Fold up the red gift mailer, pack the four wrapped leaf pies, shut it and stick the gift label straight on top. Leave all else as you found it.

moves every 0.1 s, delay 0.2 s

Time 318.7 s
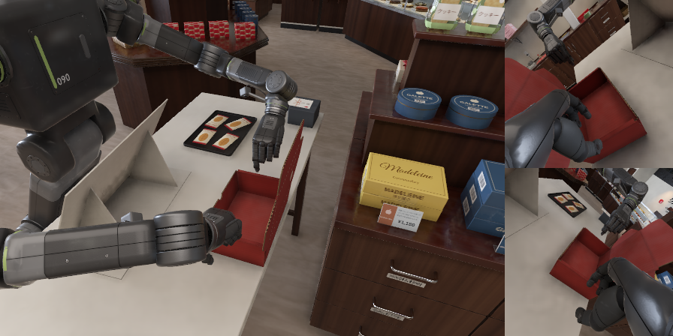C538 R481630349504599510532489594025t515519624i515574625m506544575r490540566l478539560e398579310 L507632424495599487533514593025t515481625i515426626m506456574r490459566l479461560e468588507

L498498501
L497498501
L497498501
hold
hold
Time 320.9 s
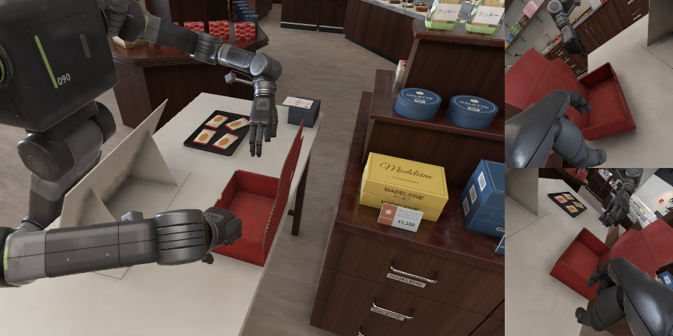C538 R481630350503599510532489594025t515519624i515574625m506544575r490540566l478539560e398579310 L504624438500599488506512599069t515496624i523411625m506411625r490459566l479461560e461584525

L489495532501482500500t500498500i500501500m500502500l501500500
L488497533502482500500
L486500533502481500500
L484504533502481500500
L483506533502482500500
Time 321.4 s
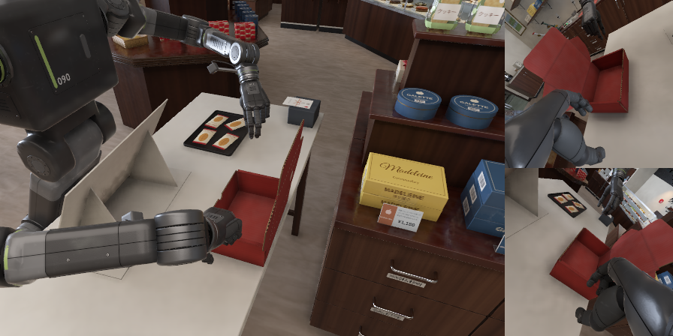C538 R481630349503599510532489594025t515519624i515574625m506544575r490540566l478539560e399580310 L499622455504600492471509595064t515493624i523414625m506413625r490459566l479461560e449575544

L482507533502482500500
L480509532502481500500
L478513532502481501500
L477515533502482501500
L476518534502482501500
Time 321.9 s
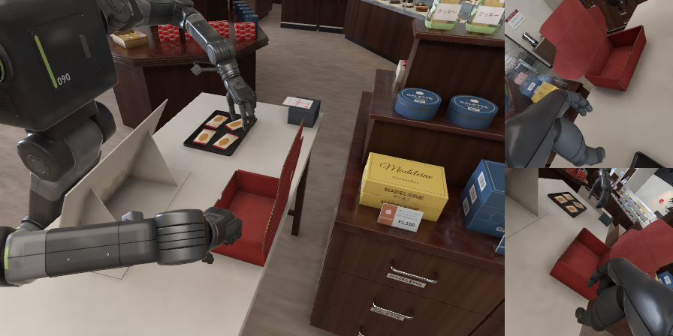C538 R481630350503599510532489594025t515519624i515574625m506544575r490540566l478539560e399580310 L491626473506600497441506580064t515493624i523414625m506414625r490459566l479461560e435561557

L475520534502481501500
L474523533501481501500
L475523531501482501500
L484514519501489500500
L494505507
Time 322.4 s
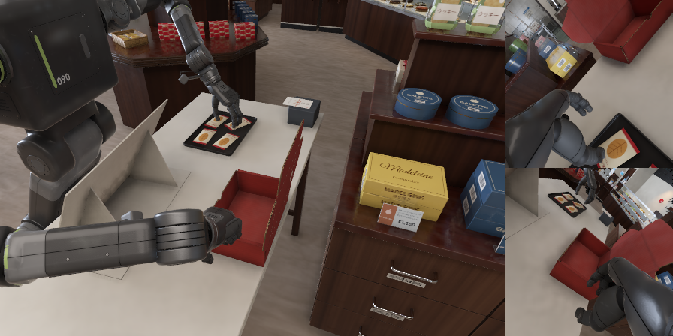C538 R481630350503599510532489594025t515519624i515574625m506544575r490540566l478539560e399580310 L478637492504600502417502556064t515493624i523414625m506414625r490459566l479461560e427545562

hold
hold
hold
hold
hold
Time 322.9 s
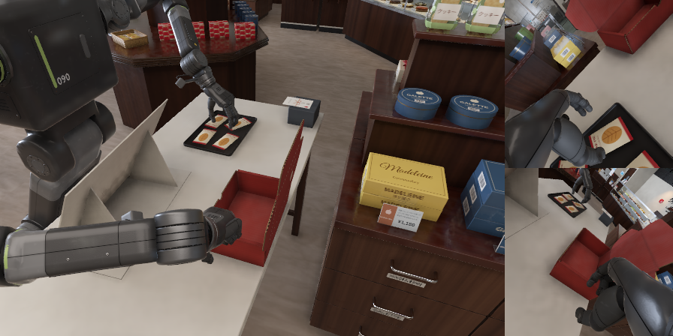C538 R481630350503599510532490594025t515519624i515574625m506544575r490540566l478539560e399580310 L475640495504600503414502551064t515493624i523414625m506414625r490459566l479461560e426543562

L501500499
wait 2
L499499500
hold
L499507501t500499500
L500520504501501501500
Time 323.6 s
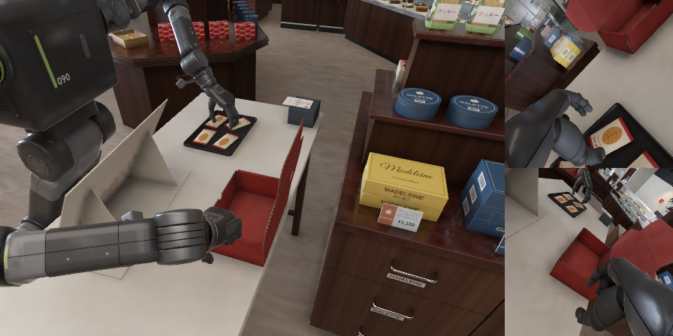C538 R481630350503599510532490594025t515519624i515574625m506544575r490540566l478539560e399580310 L476640495504600503414502551064t515493624i523414625m506414625r490459566l479461560e426544562

L501531507
L501534508501501501500
L501531506
L500524503501501500500
L499515501
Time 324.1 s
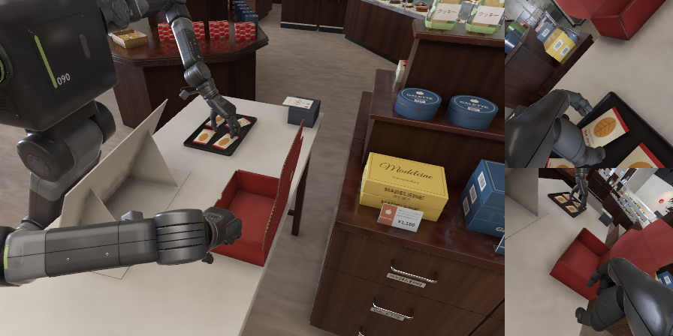C538 R481630350503599510532490594025t515519624i515574625m506544575r490540566l478539560e399580310 L476653498503600504414500552063t515492624i523414625m506414625r490459566l479461560e428551562

L499509500
L499505500
hold
hold
Lt500497500i500504500m500503500
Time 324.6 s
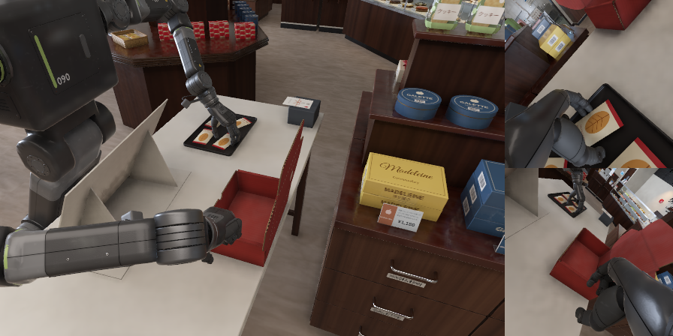C538 R481630350503599510532490594025t515519624i515574625m506544575r490540566l478539560e399580310 L476660499503600505415500552063t515492624i523414625m506414625r490459566l479461560e429558561

Lt500492500i500509500m500508500
L500499500t500499500i500504500m500505500
Lt500495500i500503500r500500499l500500499
Lt500490499i500504500m500503499r500500497l500500498
Lt501487499i500506500m500504499l500500497
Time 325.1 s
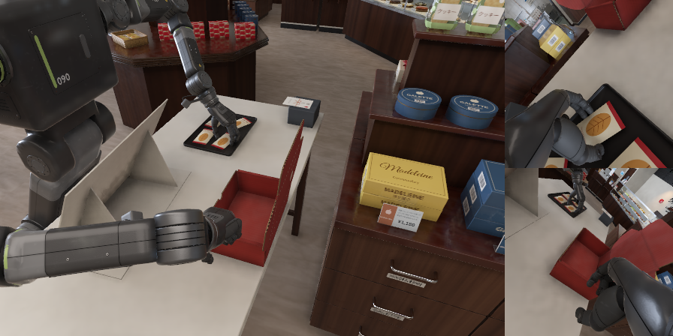C538 R481630349503599510532490594025t515519624i515574625m506544575r490540566l478539560e399580310 L476660499503600505415500552054t515488624i523419625m506419625r490459566l479461560e429558561

Lt501490499m500505499r500500497
Lt501490499i499508500m500507499r500500497l501500497
Li499508499m500507499
Lt500490499r499500497l500499498
Lt500489499l500500498
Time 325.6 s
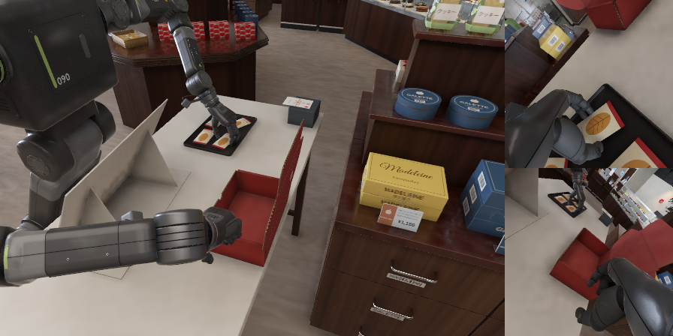C538 R481630350503599510532490594025t515519624i515574625m506544575r490540566l478539560e399580310 L476660499503600505415500552048t515484624i523421625m506421625r491460561l479461555e429558561

Lr500499497l500500498
hold
L499498499r500499498l500499498
L499492500
L500485500
L500476500t501489498i500507500m500506499r499499499l500499499
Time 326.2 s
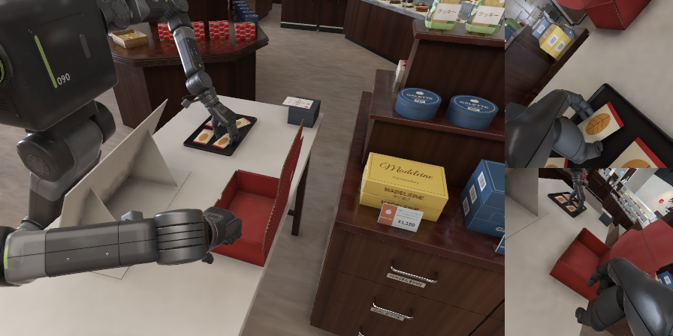C538 R481630350503599510532490594025t515519624i515574625m506544575r490540566l478539560e399580310 L476660499503600505415500552046t515483624i523422625m507422625r490459557l479460552e429558561

L499471499
L500469500
L500471500
L500482500
hold
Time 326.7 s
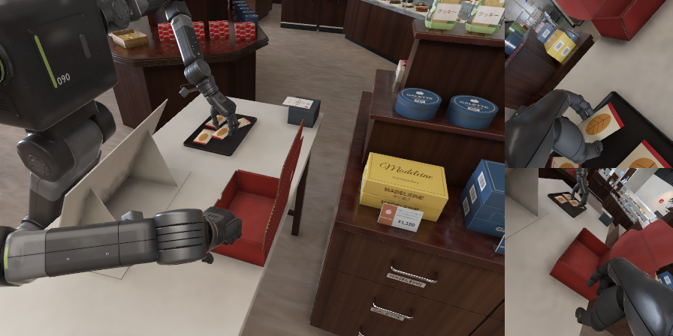C538 R481630350503599510532490594025t515519624i515574625m506544575r490540566l478539560e399580310 L476648499503600505415500552044t515483624i524423626m507423625r490458556l478459551e427547562

hold
hold
L507487482500505500500
L515476464500511500500
L518472455500515500500
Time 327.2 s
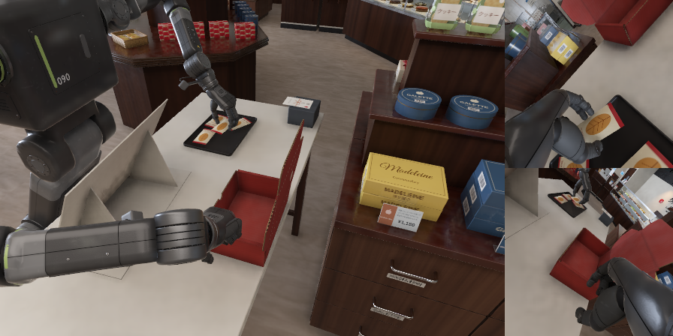C538 R481630350503599510532490594025t515519624i515574625m506544575r490540566l478539560e399580310 L476643499503600505415500553044t515482624i524423626m507423625r490458556l478459551e426544562

L516476455500515500500
L516477454500515500500
L515478455500516500500e523536485
L514480455499516500500
L513482453499517499500
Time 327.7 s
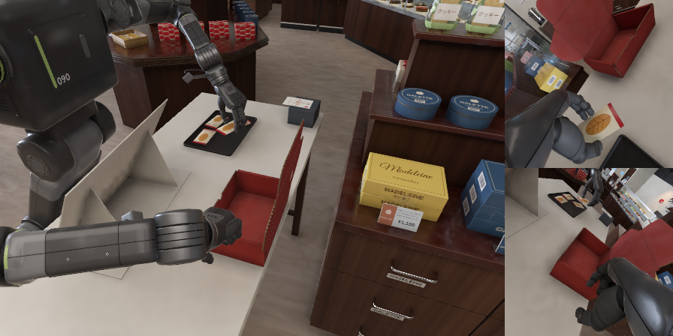C538 R481630350503599510532490594025t515519624i515574625m506544575r490540566l478539560e399580310 L485630475504600504432500573044t515482624i524424626m507423625r490458556l478459551e432558559

L511484452500517499500
L511486453500517500500
L509490452500517500500
L507494451500517500500
L507497449500518499500
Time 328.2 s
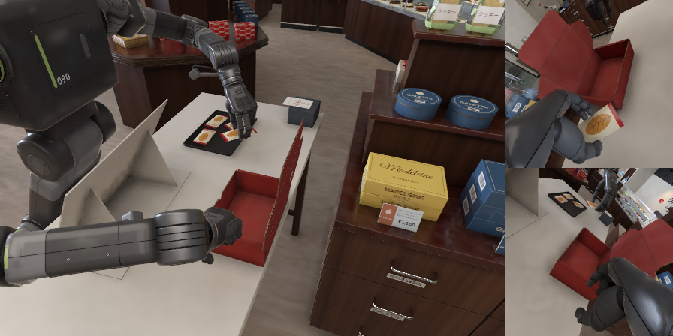C538 R481630349503599510532490594025t515519624i515574625m506544575r490540566l478539560e399579310 L492622447505600502461500592044t515482624i524424626m507423625r490458556l478459551e451578540

L508499448499518499500
L507502450499517500500
L505505451500517500500
L503509451500518499500t502489499r500499500
L501512451499518499500
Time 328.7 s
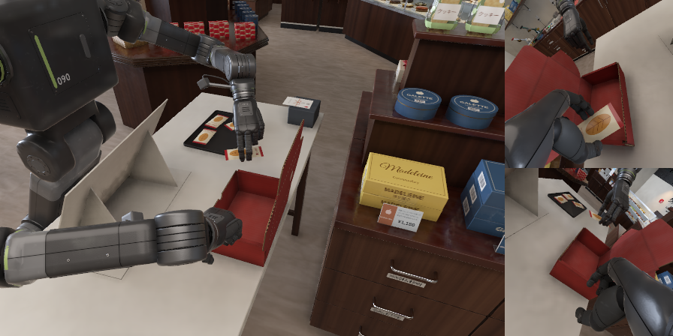C538 R481630349503599510532490594025t515519624i515574625m506544575r490540566l478539560e399579310 L496623422505600500489500599044t515482624i524424626m507423625r490458556l478459551e463585521

L500515452499517500500
L499518454500517500500
L497522457500517499500
L496522461499516499500
L496514476499510499500
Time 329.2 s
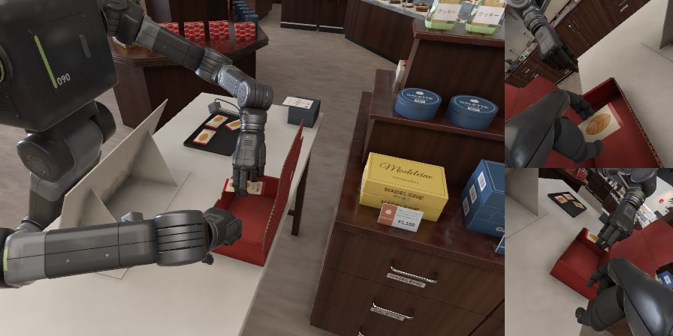C538 R481630349503599510532489594025t515519624i515574625m506544575r490540566l478539560e399579310 L496631396505600499522500598044t516482625i524423626m507423625r490457556l478459551e470588493

hold
hold
hold
L500499501
hold
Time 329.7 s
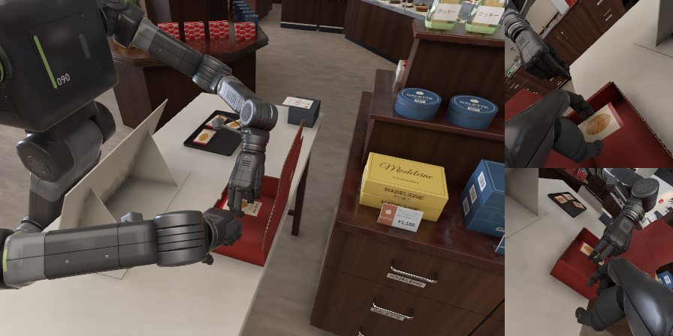C538 R481630349503599510532489594025t515519624i515574625m506544575r490540566l478539560e398579310 L494636388505600498534500594044t516482625i524423626m507423625r490457556l478459551e470590480

L500508501
L500524502
L499539503
L500544501500500500500
L500540501e492510489
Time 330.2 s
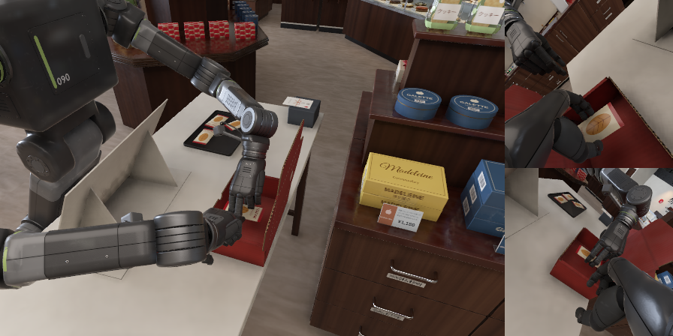C538 R481630349503599510532489594025t515519624i515574625m506544575r490540566l478539560e398579310 L495643388505600498534500594044t516482625i524423626m507423625r490457556l478459551e469592480

L499531501
L500517502t500489498m499504500
L499507502
L499500501
hold
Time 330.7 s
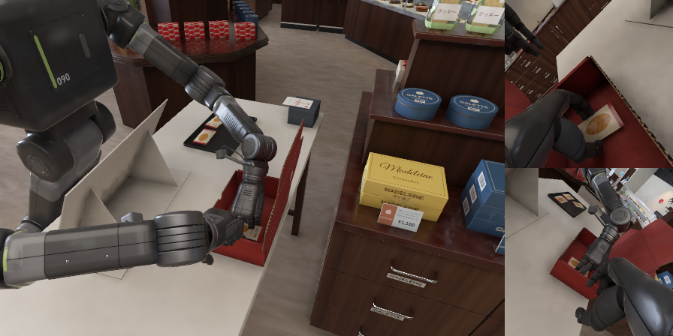C538 R481630349503599510532489594025t515519624i515574625m506544575r490540566l478539560e398579310 L495660388505600498534500594044t516482624i524423626m506423625r490457556l478459551e465597476

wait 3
L500498502
hold
hold
L499498501
hold
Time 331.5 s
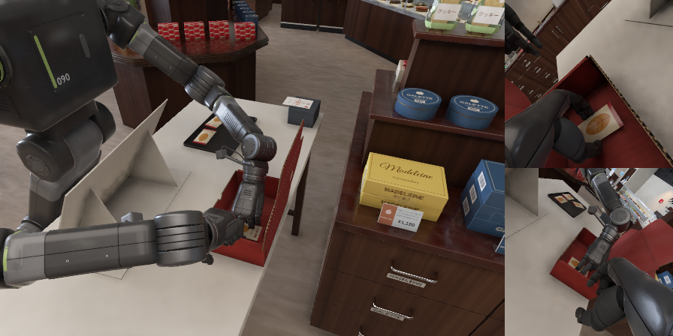C538 R481630349503599510532489594025t515519624i515574625m506544575r490540566l478539560e399579310 L495660388505600498534500594044t515482624i524423626m506423626r490457556l478459551e464597476

Lt500492499i500505499m500504499
Lt500497500i500502500m500501500
Lt500501500i500499500m500499500
Lt500501500i500498500m500498500
Lt500501500i500498500m500498500
Lt500502500i500498500m500498500
Lt500505500i500495500m500495500r500501501l500501501
Lt500509500i500493500m500493500r500500503l501502503
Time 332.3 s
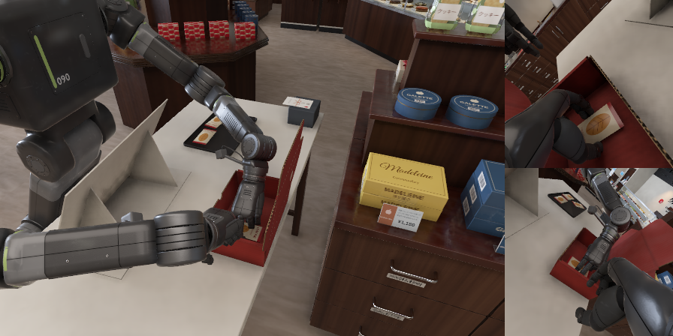C538 R481630349503599510532489594025t515519624i515574625m506544575r490540566l478539560e399579310 L495660388505600498534500594049t515485625i524421626m506421626r490457556l478459551e465597476

Lt500506500r500501504l501501505
Lr501503505l501501503
Lr500503504l500500502
L500499501r500502503l500500502
L500497501r500500502l500500502
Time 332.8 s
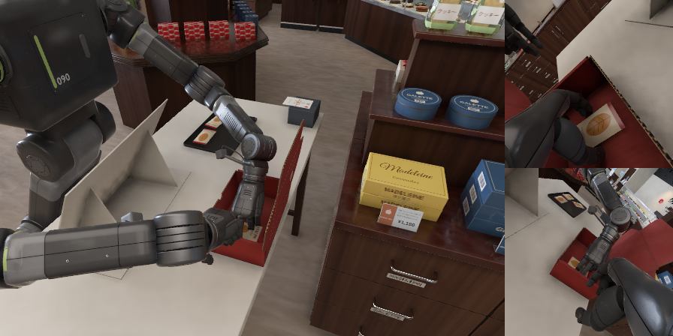C538 R481630349503599510532489594025t515519624i515574625m506544575r490540566l478539560e399579310 L495660388505600498534500594064t515493625i524413626m506413626r490459561l479460555e465597476

L500488501r500500502
L499478501l500500502
L500468501r500499501
L501463502r500499501
L500459502r500499501l501500501
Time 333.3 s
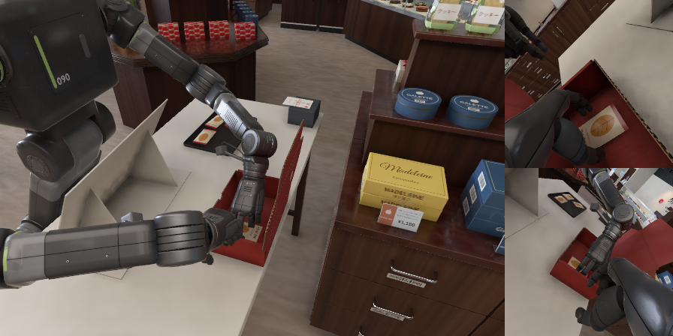C538 R481630349503599510532489594025t515519624i515574625m506544575r490540566l478539560e399579310 L495655388505600498534500594065t515493625i524413626m506413626r490461565l478461558e466596477

L499461505
L502466521500496501500
L504473539501491502500e505491540
L505479551501489502500e501492549
L503482552500489502500e496493549
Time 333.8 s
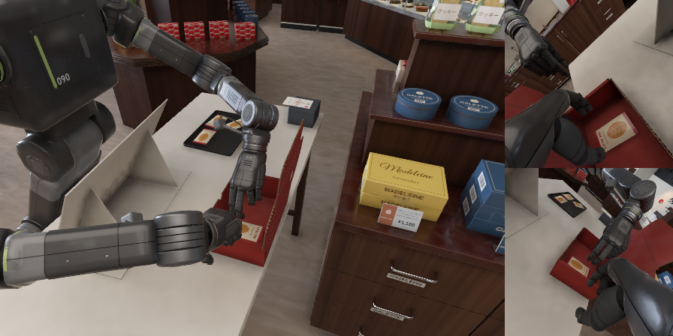C538 R481630349503599510532489594025t515519624i515574625m506544575r490540566l478539560e399579310 L496636391505600498532500595065t515493625i524413626m506413626r490460566l479461559e470590484

L502483553500489503500
L502484552500489503500
L502486552501489502500
L501488551501489502500
L500490553500489502500
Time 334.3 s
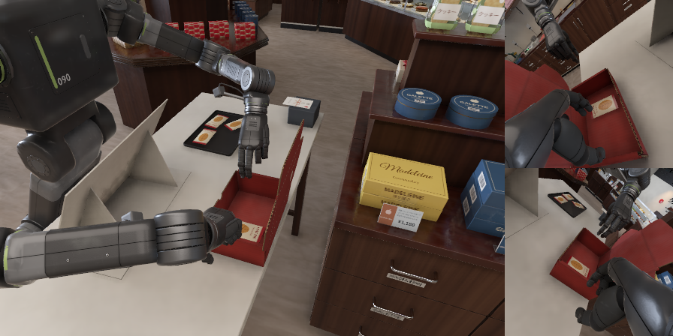C538 R481630349503599510532489594025t515519624i515574625m506544575r490540566l478539560e398580310 L498626418502600499511500599065t515493625i524413626m506413626r490460566l479461559e468586511

L499492555500489502500
L498494555500489503500
L497495553500489503500
L496498554500489502500
L496501553500489502500
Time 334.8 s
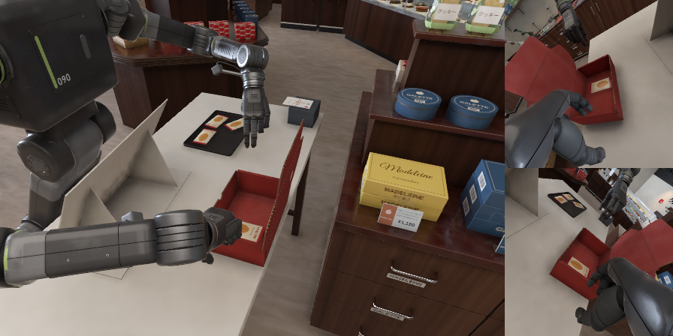C538 R481630349503599510532489594025t515519624i515574625m506544575r490540566l478539560e399580310 L499622446498600499491500600065t515493625i524413626m506413626r490460566l479461559e457579535

L495503553500489502500
L494504552500489502500
L492505553499489502500
L491507553499489502500
L490509553500490502500
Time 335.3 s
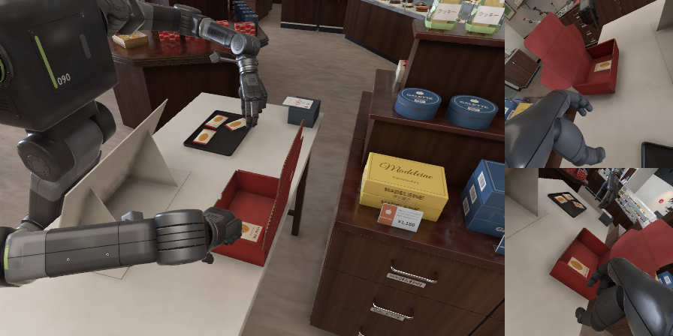C538 R481630350503599510532489594025t515519624i515574625m506544575r490540566l478539560e399580310 L497623475495600498471500596065t515493625i524413626m506413626r490460566l479461559e440566553

L489511554500490502500
L489511551499490501500
L489512549499489501500
L489515548500490502500
L489517547500490502500
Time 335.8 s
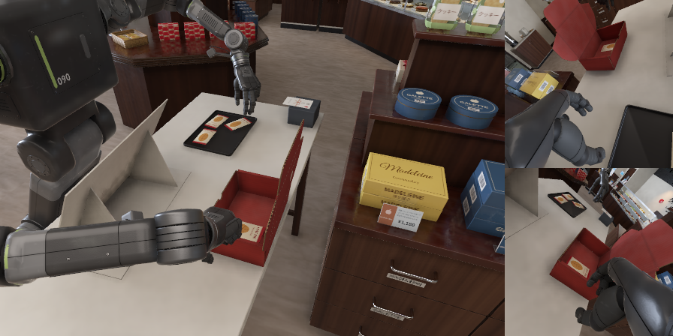C538 R481630350503599510532489594025t515519624i515574625m506544575r490540566l478539560e399580310 L493628503492600495453501588065t515493625i524413626m506413626r490460566l479461559e428545562

L488519548499490501500
L487518546499491501500
L491511528500495501500
hold
hold
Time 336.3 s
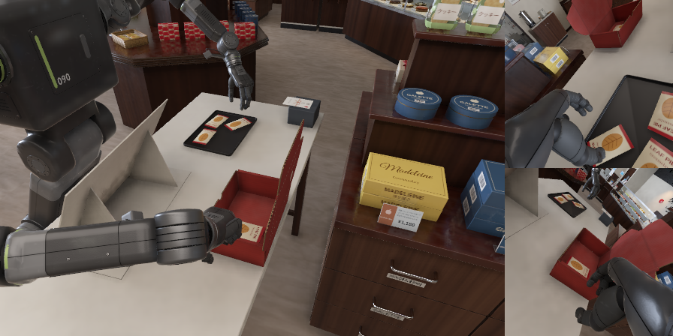C538 R481630350503599510532490594025t515519624i515574625m506544575r490540566l478539560e399580310 L487638529491599492437500578065t515493625i524413626m506413626r490460566l479461559e423538563

L500498497500500500500
hold
L499499500
hold
hold
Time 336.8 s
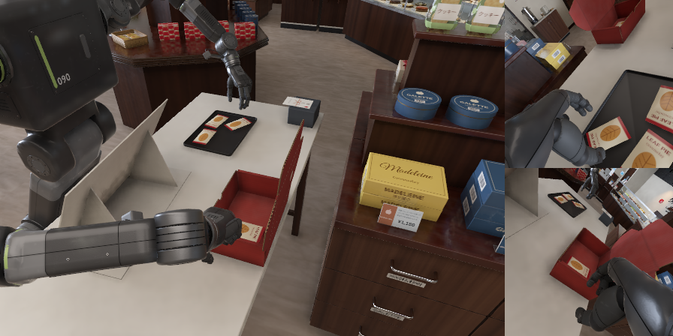C538 R481630349503599510532490594025t515519624i515574625m506544575r490540566l478539560e399580310 L487638531491599492436500577065t515493625i524413626m506413626r490460566l479461559e423538563

hold
hold
L500499497
hold
L499499498
hold
